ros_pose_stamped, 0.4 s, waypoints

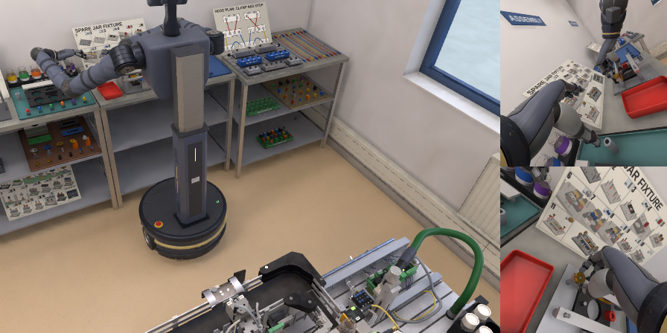R 528 116 88, 1 0 -100, 100 -4 1, 9, tips 8 30 125, 19 63 126, 7 45 69, -10 41 62, -21 40 57. L 582 328 143, 15 -48 -86, -25 83 -50, 96, tips 15 12 123, 21 -106 124, 4 -106 125, -13 -107 122, -28 -104 102. Base. Camera -1597 701 1247, 61 -45 -65, -53 -84 8
right_pose: {position: {x: 0.5277, y: 0.1157, z: 0.0877}, orientation: {x: 0.721, y: 0.693, z: 0.002, w: 0.002}}
right_gripper: {position: 0.0091}
right_thumb: {thumb_x: 0.0084, thumb_y: 0.0299, thumb_z: 0.1247}
right_index: {index_x: 0.0186, index_y: 0.0635, index_z: 0.1256}
right_middle: {middle_x: 0.0068, middle_y: 0.0446, middle_z: 0.0695}
right_ring: {ring_x: -0.0096, ring_y: 0.0406, ring_z: 0.0622}
right_little: {little_x: -0.0209, little_y: 0.0404, little_z: 0.0567}
left_pose: {position: {x: 0.5815, y: 0.3285, z: 0.1425}, orientation: {x: -0.143, y: 0.955, z: -0.258, w: 0.039}}
left_gripper: {position: 0.0960}
left_thumb: {thumb_x: 0.0150, thumb_y: 0.0120, thumb_z: 0.1231}
left_index: {index_x: 0.0211, index_y: -0.1057, index_z: 0.1242}
left_middle: {middle_x: 0.0040, middle_y: -0.1062, middle_z: 0.1253}
left_ring: {ring_x: -0.0125, ring_y: -0.1069, ring_z: 0.1215}
left_little: {little_x: -0.0281, little_y: -0.1044, little_z: 0.1022}
base: {forward: 0.0000, left: 0.0000, turn_left: 0.000}

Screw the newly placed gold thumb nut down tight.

right_pose: {position: {x: 0.5274, y: 0.1154, z: 0.0882}, orientation: {x: 0.724, y: 0.690, z: -0.001, w: -0.002}}
right_gripper: {position: 0.0150}
right_thumb: {thumb_x: 0.0160, thumb_y: 0.0244, thumb_z: 0.1249}
right_index: {index_x: 0.0145, index_y: 0.0690, index_z: 0.1257}
right_ring: {ring_x: -0.0096, ring_y: 0.0406, ring_z: 0.0611}
right_little: {little_x: -0.0207, little_y: 0.0404, little_z: 0.0569}
left_pose: {position: {x: 0.5813, y: 0.3277, z: 0.1428}, orientation: {x: -0.143, y: 0.955, z: -0.258, w: 0.039}}
